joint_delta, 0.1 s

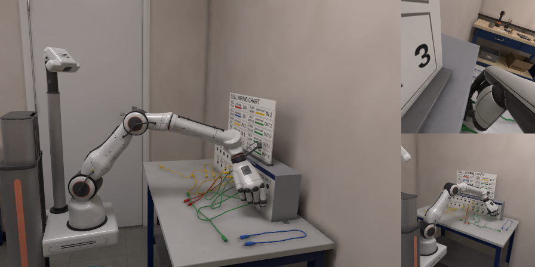R joints 18 32 73 -54 68 85, 734 -326 49, 33 3 -94, -18 -98 -9, 0, tips 21 53 154, 26 78 157, 10 64 88, -15 62 79, -32 59 72. Torso joints 284. Base. Camera 67 -1282 573, 37 91 -20, 93 -37 4

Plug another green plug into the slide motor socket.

R497512481499507495500t506521489i505479486m500500500r500500499l501500500 B500500500
